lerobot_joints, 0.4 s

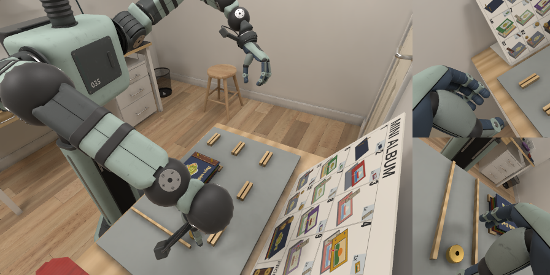R joints 108 17 15 56 -4 -85 -143, 527 -239 65, 0 0 -100, -77 64 0, 81, tips 13 -8 104, 20 87 105, 5 89 105, -8 34 55. L joints 138 55 38 108 28 -11 -33, 533 209 193, -7 -42 -91, -99 16 0, 30, tips 13 -18 104, 18 -61 105, 3 -61 105, -11 -61 102. Torso joints 752. Base. Camera 709 -464 534, -37 68 -63, 91 42 -8
{"right_j1.pos": 108.4, "right_j2.pos": 17.4, "right_j3.pos": 14.5, "right_j4.pos": 55.8, "right_j5.pos": -3.6, "right_j6.pos": -85.0, "right_j7.pos": -143.1, "right_grip.pos": 100, "right_thumb_x.pos": 13.0, "right_thumb_y.pos": -8.2, "right_thumb_z.pos": 103.8, "right_index_x.pos": 20.1, "right_index_y.pos": 87.5, "right_index_z.pos": 104.8, "right_middle_x.pos": 5.0, "right_middle_y.pos": 88.7, "right_middle_z.pos": 105.2, "right_ring_x.pos": -8.3, "right_ring_y.pos": 33.6, "right_ring_z.pos": 55.4, "left_j1.pos": 138.3, "left_j2.pos": 54.6, "left_j3.pos": 37.8, "left_j4.pos": 107.9, "left_j5.pos": 27.8, "left_j6.pos": -11.3, "left_j7.pos": -33.4, "left_grip.pos": 37, "left_thumb_x.pos": 12.6, "left_thumb_y.pos": -18.0, "left_thumb_z.pos": 104.3, "left_index_x.pos": 17.8, "left_index_y.pos": -60.5, "left_index_z.pos": 105.1, "left_middle_x.pos": 3.3, "left_middle_y.pos": -60.8, "left_middle_z.pos": 105.1, "left_ring_x.pos": -10.7, "left_ring_y.pos": -61.1, "left_ring_z.pos": 102.4, "t1.pos": 751.8, "forward.pos": 0.0, "left.pos": 0.0, "turn_left.pos": 0.0}

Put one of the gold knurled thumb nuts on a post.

{"right_j1.pos": 106.3, "right_j2.pos": 17.1, "right_j3.pos": 14.9, "right_j4.pos": 53.6, "right_j5.pos": -4.0, "right_j6.pos": -85.0, "right_j7.pos": -143.1, "right_grip.pos": 63, "right_thumb_x.pos": 12.2, "right_thumb_y.pos": 10.6, "right_thumb_z.pos": 104.5, "right_index_x.pos": 20.0, "right_index_y.pos": 70.1, "right_index_z.pos": 105.5, "right_middle_x.pos": 4.9, "right_middle_y.pos": 73.3, "right_middle_z.pos": 105.2, "right_ring_x.pos": -8.3, "right_ring_y.pos": 33.7, "right_ring_z.pos": 54.8, "left_j1.pos": 138.3, "left_j2.pos": 54.6, "left_j3.pos": 37.8, "left_j4.pos": 107.9, "left_j5.pos": 27.8, "left_j6.pos": -11.3, "left_j7.pos": -33.4, "left_grip.pos": 38, "left_thumb_x.pos": 12.7, "left_thumb_y.pos": -17.8, "left_thumb_z.pos": 104.3, "left_index_x.pos": 17.7, "left_index_y.pos": -60.3, "left_index_z.pos": 105.1, "left_middle_x.pos": 3.3, "left_middle_y.pos": -60.5, "left_middle_z.pos": 105.1, "left_ring_x.pos": -11.0, "left_ring_y.pos": -61.0, "left_ring_z.pos": 102.4, "t1.pos": 751.8, "forward.pos": 0.0, "left.pos": 0.1, "turn_left.pos": 0.0}
